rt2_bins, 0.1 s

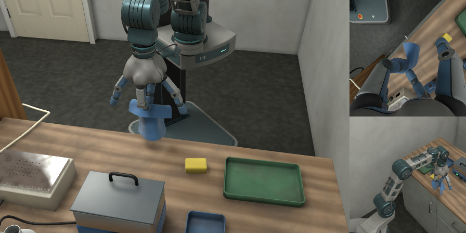R 477 -444 953, 0 -1 -100, 70 -71 1, 1, tips 0 -13 154, 97 0 156, 0 6 152, -97 0 156. Camera 1119 -778 1508, -64 42 -64, 56 83 -1

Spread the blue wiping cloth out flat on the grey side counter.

0 123 122 121 128 128 128 255 128 129 128 128 128 128 128 128 128 128 128 128
